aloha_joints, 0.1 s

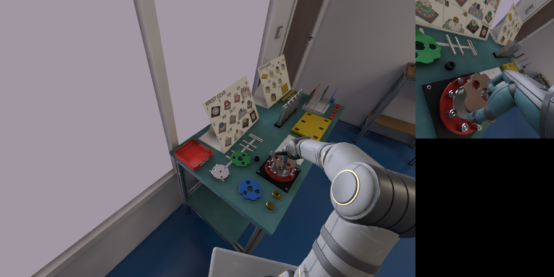R joints 24 24 19 105 -28 19 21, 556 -61 896, -4 -4 -100, 99 -12 -3, 58, tips 12 2 104, 18 35 54, 2 110 100. Torso joints 503. Base. Camera 21 175 1481, 72 15 -68, 20 -98 0
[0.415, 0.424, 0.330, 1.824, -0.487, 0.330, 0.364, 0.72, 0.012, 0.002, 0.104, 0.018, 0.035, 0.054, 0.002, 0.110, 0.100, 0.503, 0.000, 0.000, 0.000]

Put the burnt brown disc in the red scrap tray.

[0.420, 0.347, 0.407, 1.806, -0.428, 0.429, 0.322, 0.53, 0.011, 0.018, 0.104, 0.018, 0.035, 0.054, 0.003, 0.099, 0.105, 0.503, 0.000, 0.000, 0.000]
